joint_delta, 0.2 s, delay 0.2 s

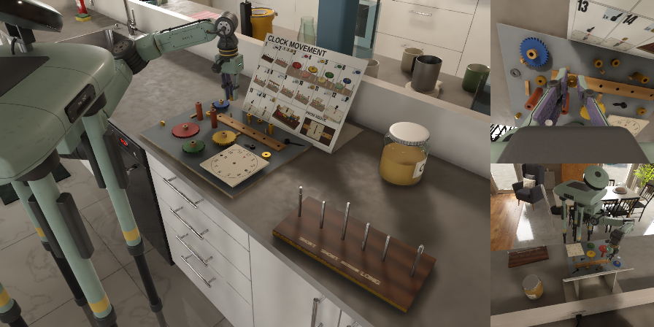R joints 5 108 76 86 -108 -104 -66, 564 -412 104, 1 -1 -100, -49 -87 0, 16. Torso joints 616. Base. Camera -657 -594 719, 79 10 -60, 9 -100 -5

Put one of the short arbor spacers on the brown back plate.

R512552469526433481336492 T499 B500500500
